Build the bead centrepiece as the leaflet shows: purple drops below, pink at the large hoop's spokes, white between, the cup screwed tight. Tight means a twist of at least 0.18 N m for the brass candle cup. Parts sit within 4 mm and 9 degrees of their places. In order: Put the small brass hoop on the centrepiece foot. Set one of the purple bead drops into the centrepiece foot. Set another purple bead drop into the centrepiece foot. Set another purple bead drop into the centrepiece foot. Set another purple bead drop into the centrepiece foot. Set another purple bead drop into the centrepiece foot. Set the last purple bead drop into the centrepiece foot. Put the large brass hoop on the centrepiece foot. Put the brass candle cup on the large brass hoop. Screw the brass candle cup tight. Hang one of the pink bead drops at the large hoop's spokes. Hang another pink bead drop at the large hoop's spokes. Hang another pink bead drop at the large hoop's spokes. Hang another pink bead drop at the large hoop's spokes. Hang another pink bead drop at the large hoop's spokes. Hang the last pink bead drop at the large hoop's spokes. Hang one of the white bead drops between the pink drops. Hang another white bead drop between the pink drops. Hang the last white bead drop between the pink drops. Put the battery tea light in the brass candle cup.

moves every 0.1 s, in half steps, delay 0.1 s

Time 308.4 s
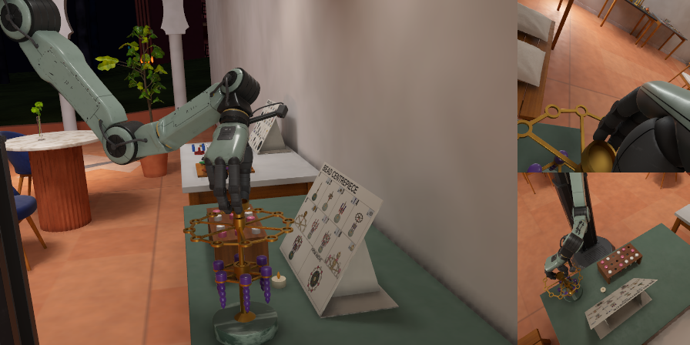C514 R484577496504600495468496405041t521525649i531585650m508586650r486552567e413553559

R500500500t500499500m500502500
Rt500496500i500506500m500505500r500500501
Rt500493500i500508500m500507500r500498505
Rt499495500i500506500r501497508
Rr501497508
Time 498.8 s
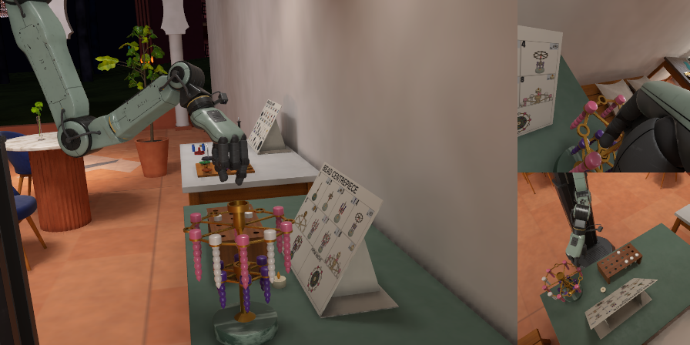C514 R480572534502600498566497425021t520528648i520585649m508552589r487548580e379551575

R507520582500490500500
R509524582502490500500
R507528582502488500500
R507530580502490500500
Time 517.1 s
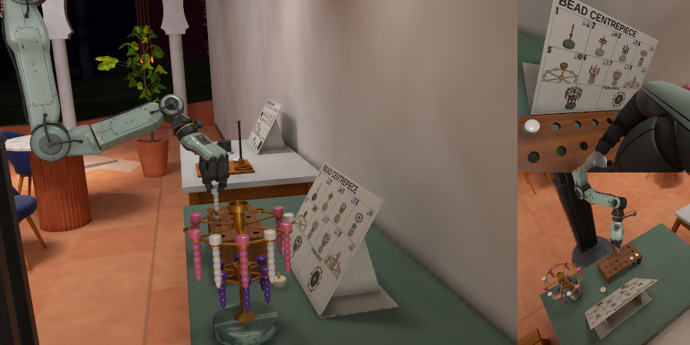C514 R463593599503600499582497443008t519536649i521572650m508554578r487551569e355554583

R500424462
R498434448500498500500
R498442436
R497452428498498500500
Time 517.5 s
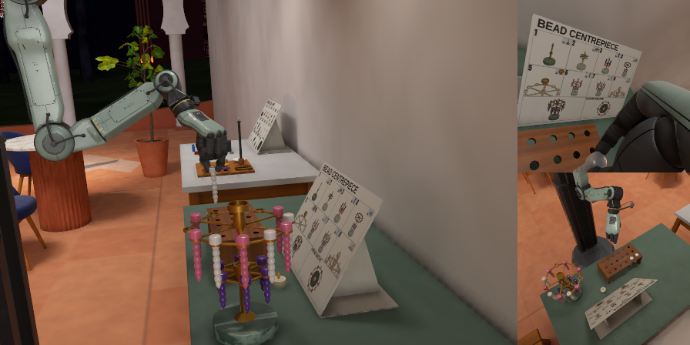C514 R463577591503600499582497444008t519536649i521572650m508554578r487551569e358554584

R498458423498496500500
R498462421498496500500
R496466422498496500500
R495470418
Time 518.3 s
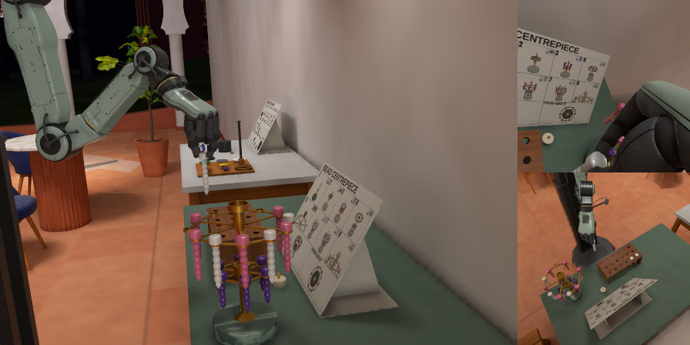C514 R462560555503600500586497448008t519536649i521572650m508554578r487551569e363554580

R495480418
R493484418498498500500
R495486416498496500500
R495488414500496500500
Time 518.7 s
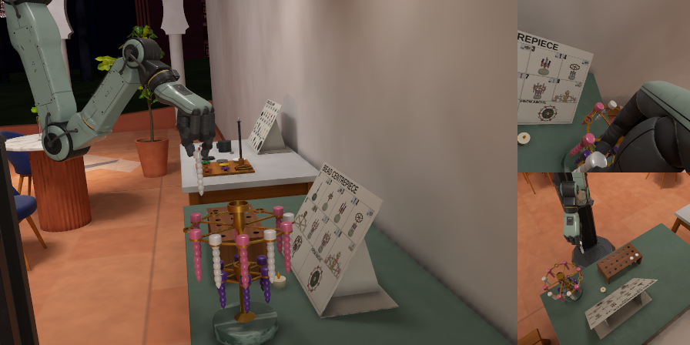C514 R461556536503600499587497451008t519536649i521572650m508554578r487551569e369553575

R494488412500496500500
R494488412498496500500
R497488413498496500500
R497494415498496500500
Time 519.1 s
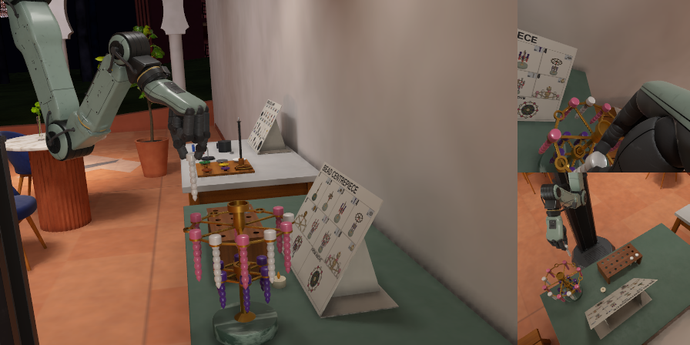C514 R459553517503600500589498454008t519536649i521572650m508554578r487551569e375550566

R497502417498496500500
R497516430500496498500
R500528445
R499528468498498500500
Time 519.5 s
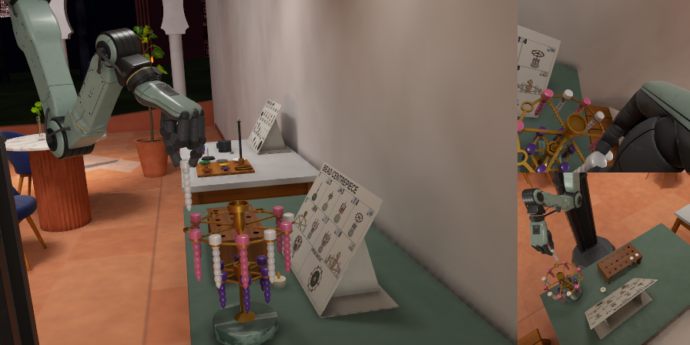C514 R459554499503600500590498457008t519536649i521572650m508554578r487551569e378548557

R498520488
R500510498
hold
R500500502
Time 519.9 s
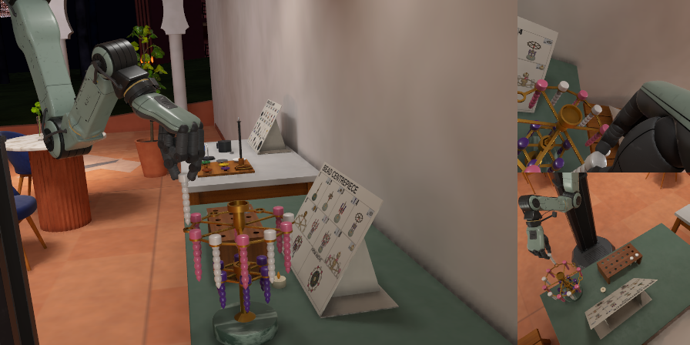C514 R459559494502600499591498458008t519536649i521572650m508554578r487551569e378548556

hold
hold
R502502500
R504508501
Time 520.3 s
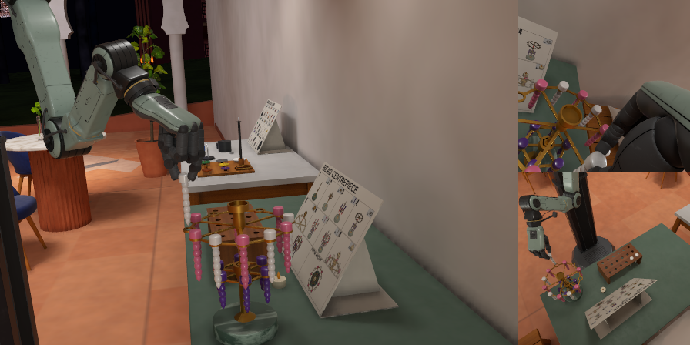C514 R459559494502600499591497458008t519536649i521572650m508554578r487551569e378548556

R502516502
R500524500
R498532500
R498538502
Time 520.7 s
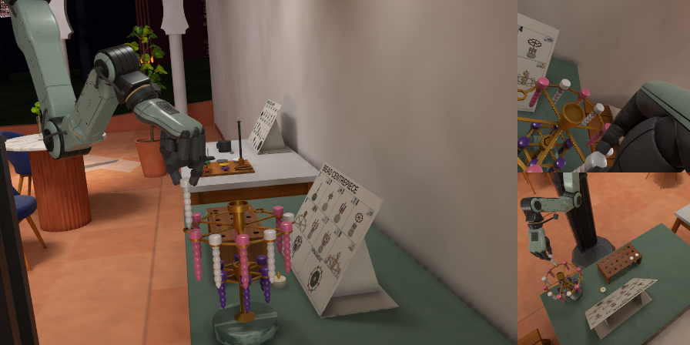C514 R459562494502600499591498458008t519536649i521572650m508554578r487551569e377548557

R500540502
R500540500
R500540498
R500538498
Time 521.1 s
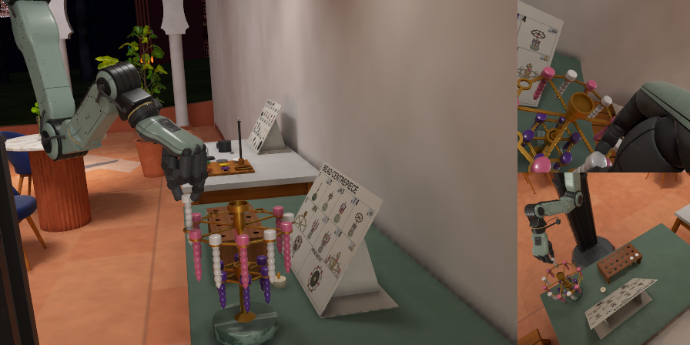C514 R459571494502600499591498458008t519536649i521572650m508554578r487551569e374549560

R500536500
R498536502
R500534502
R500528502
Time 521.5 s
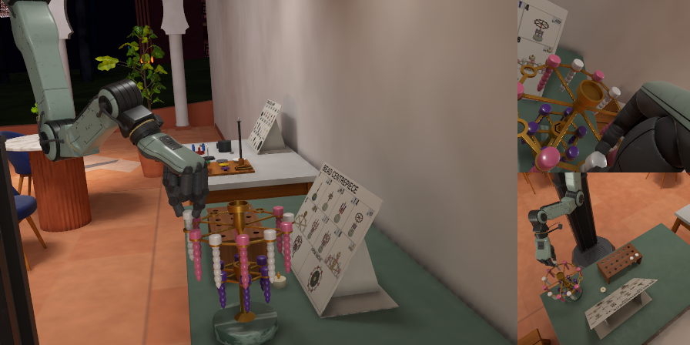C514 R459580494502600499591498458008t519536649i521572650m508554578r487551569e372550562

R500518500
R500510500
R500504500
hold
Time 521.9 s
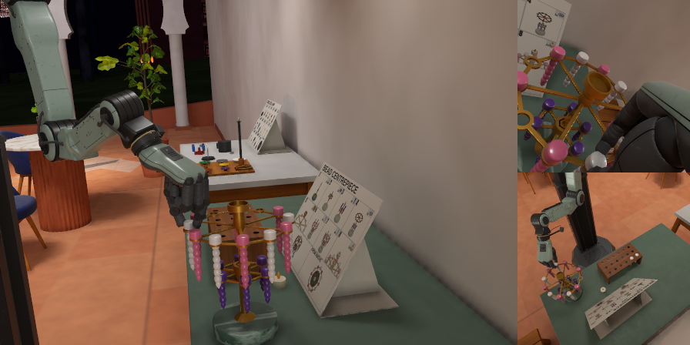C514 R459585494502600499591497458008t519536649i521572650m508554578r487551569e371551563

hold
Rt501505499i501496499
Rt501500500i500499500
Rt500499500i500501500
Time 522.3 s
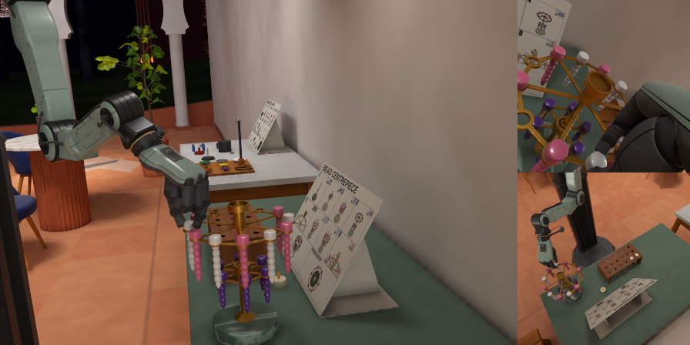C514 R459585494503600499591497458008t519535649i521573651m508554578r487551569e371551563

hold
Rt500499500i500501500
Rt500499500i500501500
Rt500495500i499505500m500500501r500500501
Rt500493499i499509499m500498504r500498505
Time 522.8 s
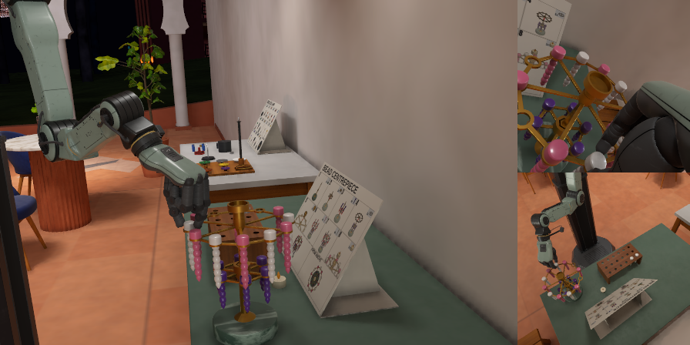C514 R459585494503600499591497458012t519533649i521575651m508554578r487551569e371551563

Rt500493499i499510499m500499504r500499506
Rt500497500r500499506
Rm500500503r500499506
hold
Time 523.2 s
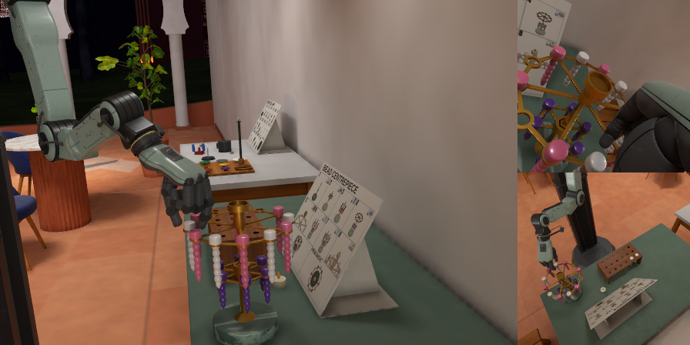C514 R459585494503600499591497458023t519526649i520585650m508553582r487550576e371551563

Rt500501500m500500503
Rm500500503
hold
Rm500500503
Rm500500503
R500496500t500501500
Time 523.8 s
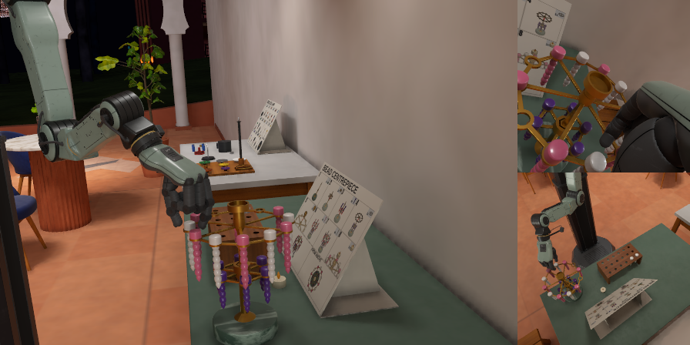C514 R459585494503600499591497458022t519527649i520586650m508552588r487549579e371551563

R500486500
R501470504
R504452510500502500500i500499500
R509450529t500499500
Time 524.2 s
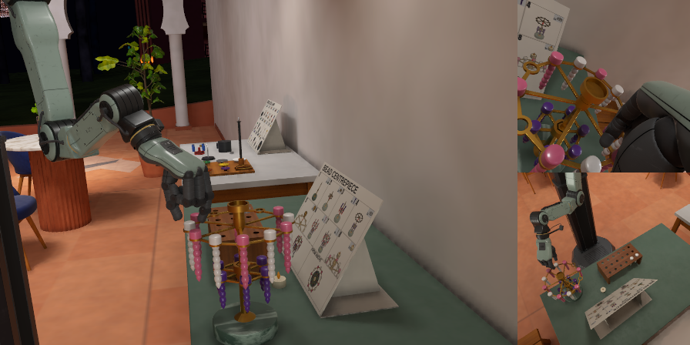C514 R459580495503600499591497458021t519528649i520586650m508552589r487549579e372551563

R513464559500504500500
R516480578500504500500
R520492586500504500500
R520500586502506500500
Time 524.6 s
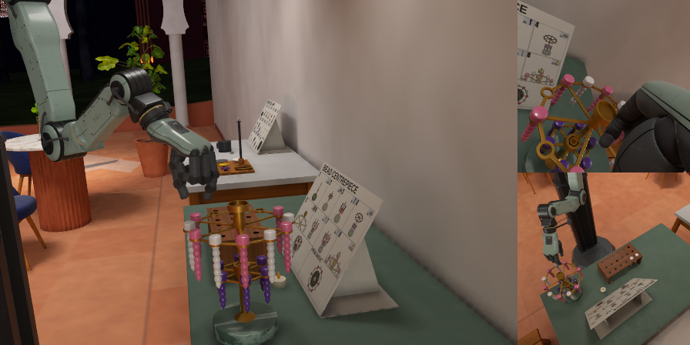C514 R463573508503600498589497455022t519527649i520585650m508552589r487549579e371551567

R515504583502506500500
R515508583500504500500
R515514585500504500500
R516516587502504500500
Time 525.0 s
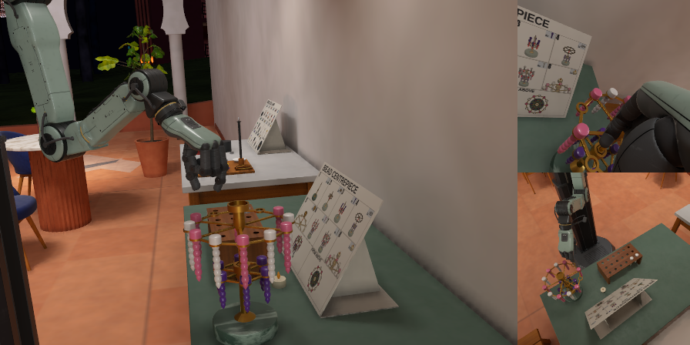C514 R466574527503600498587496451022t519527649i520585650m508552589r487549579e367553575

R516518587
R517518584502502500500
R519516582500504500500
R519518584500504500500
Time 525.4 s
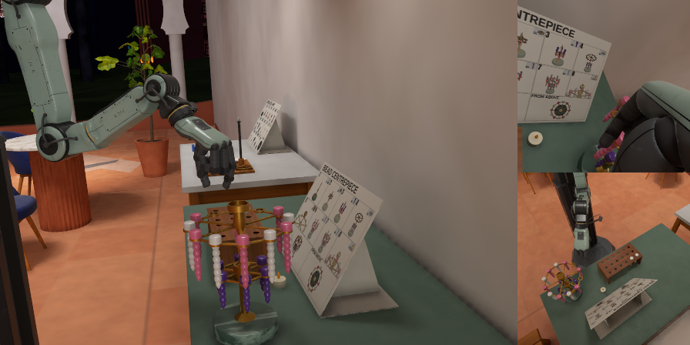C514 R470578546503600498586497449022t519527649i520585650m508552589r487549579e363554579

R517520584502502500500
R517524582502502500500
R519524580502504500500
R519524580
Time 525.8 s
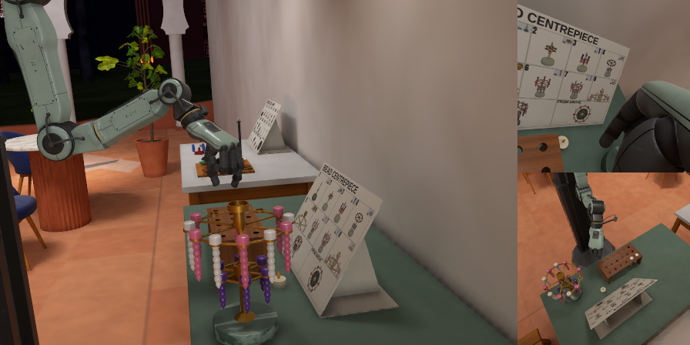C514 R474583565503600498584497446022t519527649i520585650m508552589r487549579e362554582

R519524580502502500500
R517526580
R517528582500502500500
R519532580
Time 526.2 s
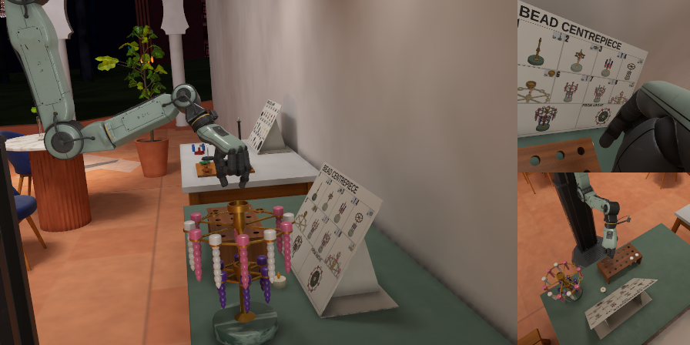C514 R478588583503600498583497445022t519527649i520585650m508552589r487549579e365553584

R517538580502502500500
R516540578502502500500
R516542574
R515546571
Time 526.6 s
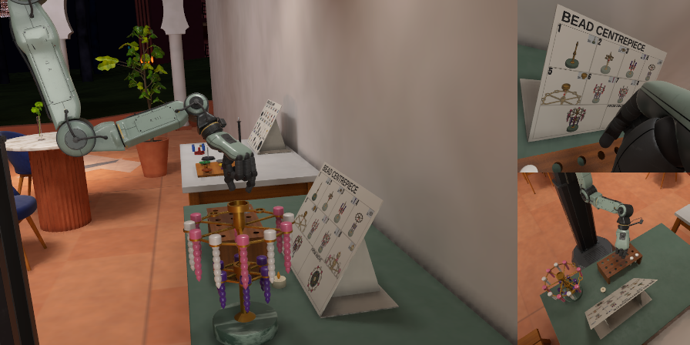C514 R482597601503600498582497443022t519527649i520585650m508552589r487549579e371552588

R510552565
R508556549502500500500
R504560528
R502550510
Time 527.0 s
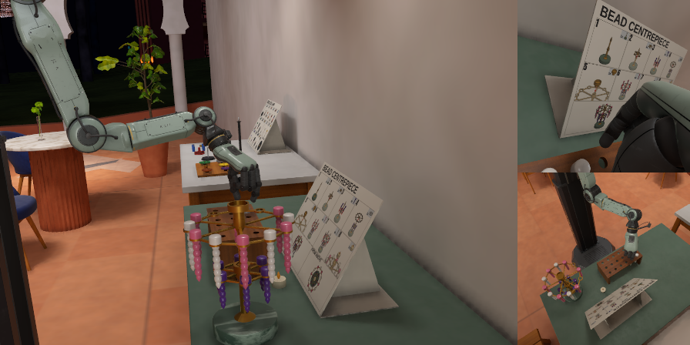C514 R484609614502600498582497443022t519527649i520585650m508552589r487549579e376551593

R498534500
R498518498
hold
hold
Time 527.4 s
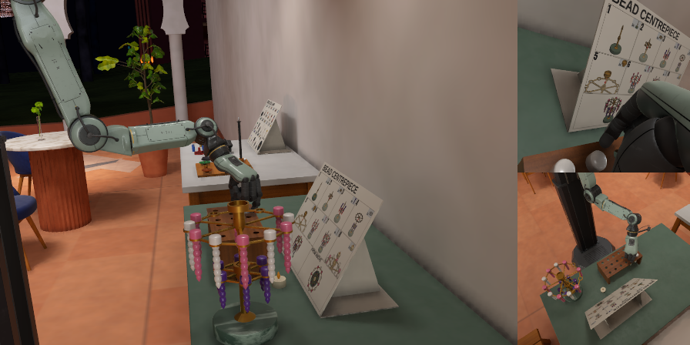C514 R484616614503600499582497443022t519527649i520585650m508552589r487549579e377551593

hold
R502502498t500501500i499501500
R502504498t500505499i500497499m500500499r500500499
R502504500t500502500i500499500m500501500r500500501
R502504500i500501500
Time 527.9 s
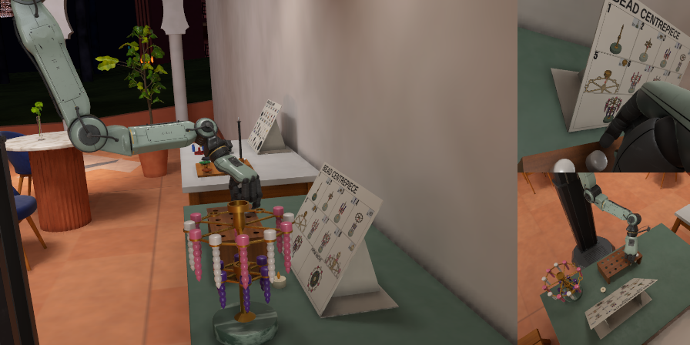C514 R484616614503600499582497443021t519528649i520585650m508552589r487549579e377551593

R500504498t501503499i500498500m500500499r500500499
Rt501506499i500495499m500500496r500500496
hold
Rt500503500i500498500m500500496r500500497
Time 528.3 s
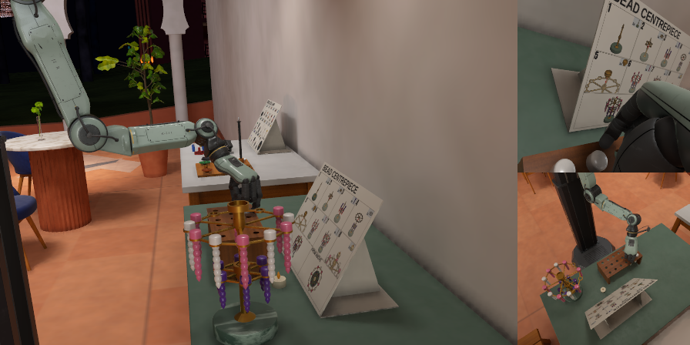C514 R484616614503600499582497443017t520531648i520582649m508552587r487549578e377551593

Rt500503500i500498500m500500496r500500497
Rt500504500i500498500m500500496r500500497
Ri500497500m500500496r500500497
Rt500504499m500500497r500501497
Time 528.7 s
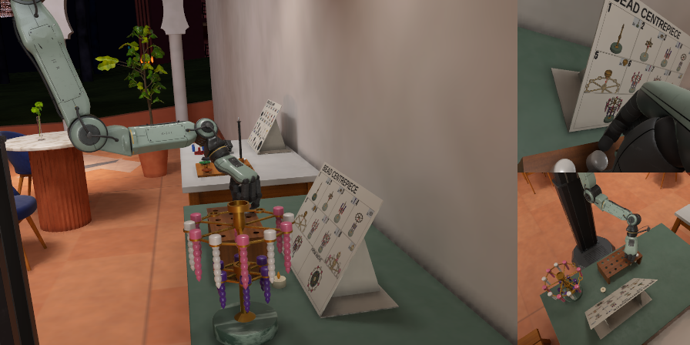C514 R484616614503600499582497443012t520534648i520579649m508553582r487549573e377551593

Rt500504499i500497500m500501497
Rt500504499r500501498
Rt500504500r500501498
Ri500498500
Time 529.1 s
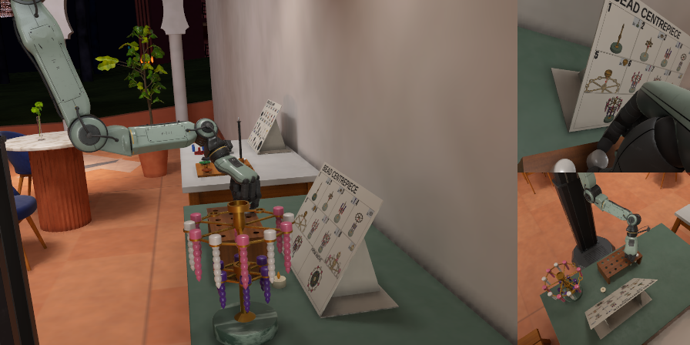C514 R484617614503600499582497443009t520537648i521576649m509554578r487550570e377551593

hold
Rt500504499i500496499
Rt500505499
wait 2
R500494500
R500482500
R502460502
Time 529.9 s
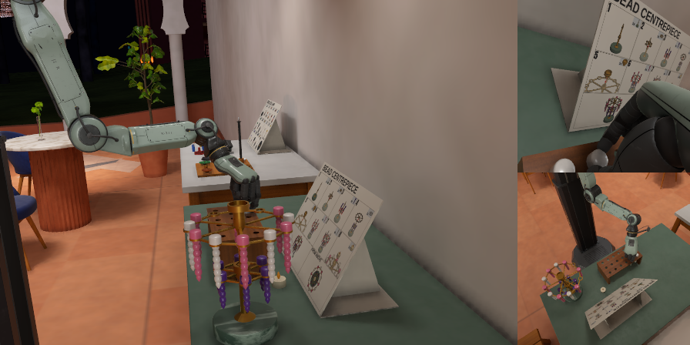C514 R484616614502600499582497443007t520538648i521576649m509554578r487551569e377551593

R502440500
R502422500
R502414500
R499412496
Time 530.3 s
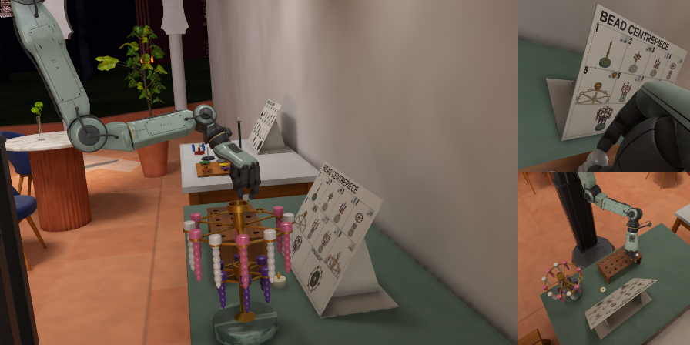C514 R485604614503600499582497443007t520538648i521576649m509554578r487551569e377551593

R498414490
R496416476
R493422459
R491432445
